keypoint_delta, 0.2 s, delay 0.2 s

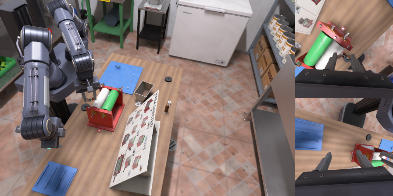R -306 728 427, -3 91 42, -7 -42 90, 72. L -232 746 663, 0 100 0, -94 0 -35, 39. Base. Camera 933, 6 73 68, 100 -8 0

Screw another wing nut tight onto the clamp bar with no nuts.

R500500500 L493515480510499501488499499
